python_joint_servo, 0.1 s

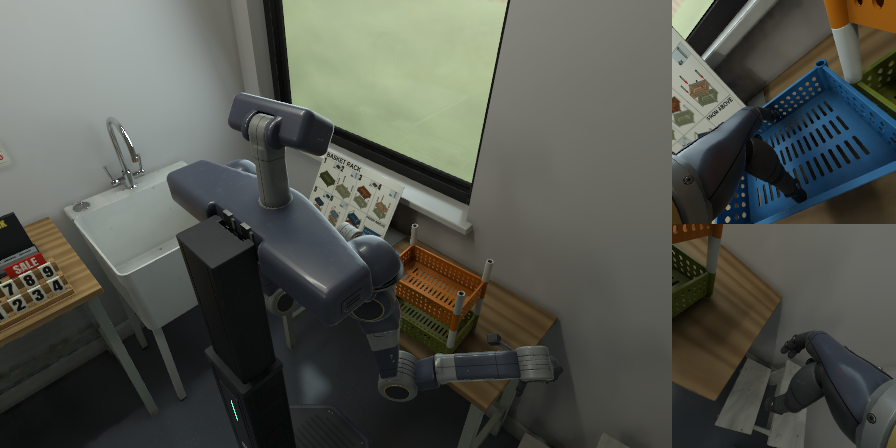R joints 51 19 4 91 29 -87 -51, 402 -481 132, 0 0 -100, 100 0 0, 76, tips 15 1 125, 24 92 126, 6 92 125, -10 40 66, -21 39 59. L joints -72 14 70 91 -16 -59 5, 496 133 63, 0 0 -100, -100 -6 0, 96, tips 13 17 121, 23 -119 118, 5 -123 122, -10 -40 66, -21 -39 59. Torso joints 651. Base. Camera -365 -600 1138, 54 58 -62, 72 -70 -3
right.servo_j([0.895, 0.323, 0.063, 1.589, 0.498, -1.510, -0.885])
right.gripper.move(0.076)
right.move_thumb(0.015, 0.001, 0.125)
right.move_index(0.024, 0.092, 0.126)
right.move_middle(0.006, 0.092, 0.125)
right.move_ring(-0.010, 0.040, 0.066)
right.move_little(-0.021, 0.039, 0.059)
left.servo_j([-1.255, 0.250, 1.228, 1.597, -0.286, -1.029, 0.085])
left.gripper.move(0.096)
left.move_thumb(0.013, 0.017, 0.121)
left.move_index(0.023, -0.119, 0.118)
left.move_middle(0.005, -0.123, 0.122)
left.move_ring(-0.010, -0.040, 0.066)
left.move_little(-0.021, -0.039, 0.059)
torso.move(0.651)
base.move(0.000, 0.000, 0.000)

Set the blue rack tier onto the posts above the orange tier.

right.gripper.move(0.075)
right.move_ring(-0.010, 0.041, 0.067)
right.move_little(-0.021, 0.039, 0.060)
left.servo_j([-1.244, 0.264, 1.217, 1.626, -0.292, -1.064, 0.070])
left.move_thumb(0.015, 0.030, 0.114)
left.move_index(0.023, -0.118, 0.119)
left.move_middle(0.004, -0.135, 0.115)
